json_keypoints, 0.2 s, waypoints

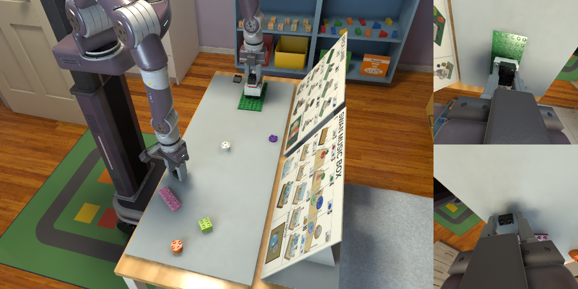R 294 -315 34, 1 1 -100, 89 -45 0, 46. L 448 144 119, 0 0 -100, -100 -3 0, 31. Base. Camera 674 -967 873, -24 67 -70, 96 28 -6
{"right": {"points": [293.0, -315.9, 154.1, 264.3, -300.3, 34.1, 322.9, -330.2, 34.2]}, "left": {"points": [447.8, 144.1, 238.5, 422.3, 143.0, 118.5, 472.9, 144.8, 118.5]}, "base": [0.0, 0.0, 0.000]}

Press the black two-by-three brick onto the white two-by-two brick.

{"right": {"points": [292.9, -315.9, 154.4, 264.3, -300.4, 34.3, 322.9, -330.2, 34.4]}, "left": {"points": [447.8, 143.8, 238.2, 437.5, 143.4, 118.2, 457.5, 144.1, 118.2]}, "base": [0.0, 0.1, 0.000]}
